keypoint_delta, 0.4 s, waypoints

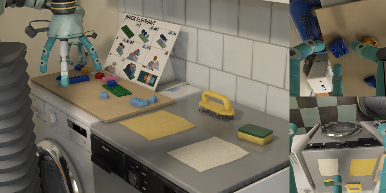R -204 346 1179, 0 100 0, -4 0 100, 142, tips 0 -82 147, 71 41 147, -71 41 147. L -336 608 2238, 0 100 0, 84 0 -55, 52, tips 0 34 147, 30 -17 147, -29 -17 146. Base. Camera 664, -1 34 94, 100 3 0

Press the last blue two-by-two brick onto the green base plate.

R500500500500500501500500501 L498519499496500503503500498t500500500i500500499m500500500 B500500500
